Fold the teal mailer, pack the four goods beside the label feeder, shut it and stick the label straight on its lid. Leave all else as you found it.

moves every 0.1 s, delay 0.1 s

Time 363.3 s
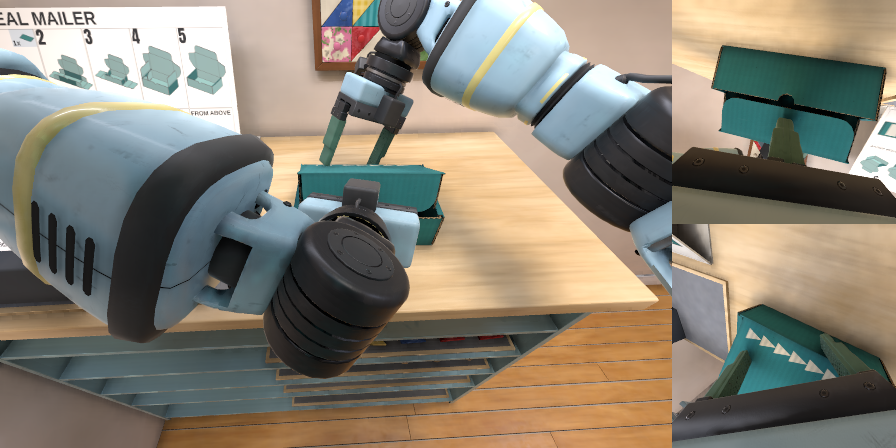C545 R506564349465591478578541548096e570531301 L511558321520540589402500522000e430510288 E497546

L500507501
R499503500 L500507501
R499503499 L500506501
R499503499 L499505501
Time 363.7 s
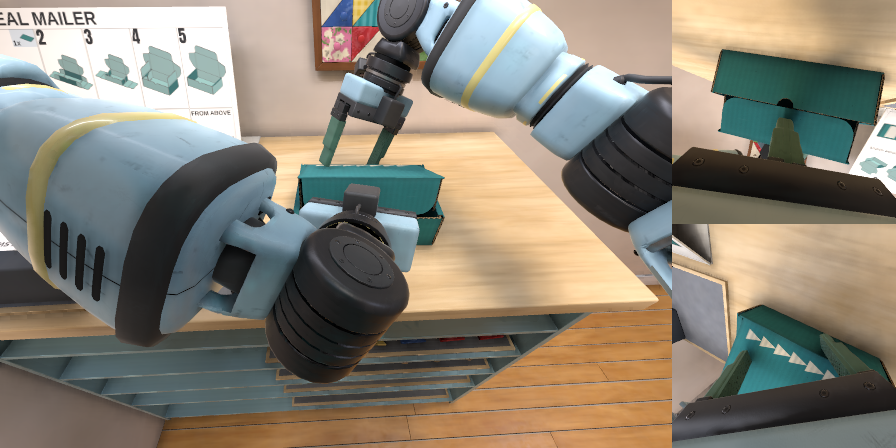C545 R506565349465591478578541548096e570532301 L512560320520540589402500522000e430511288 E497546

R499503499
R499504499 L499503501
hold
R499504499 L500502501
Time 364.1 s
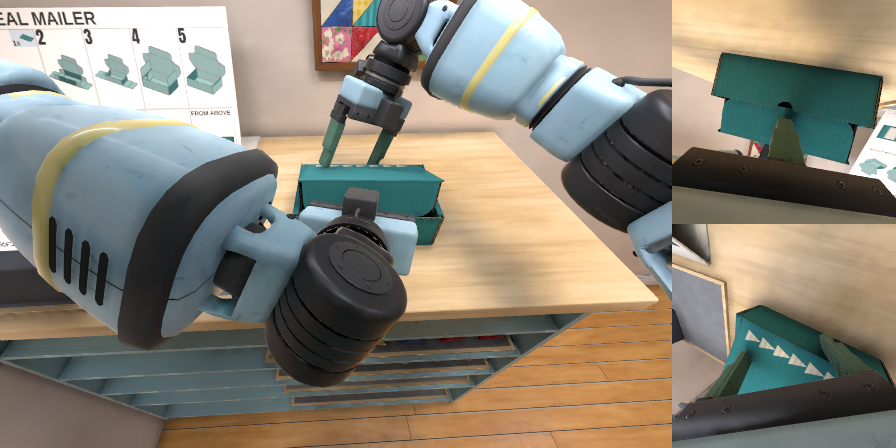C545 R506565349465591479578541548096e570532301 L511561320520540589402500522000e430512289 E497546

L500502501
hold
hold
R500504499
R500505499 L500501501
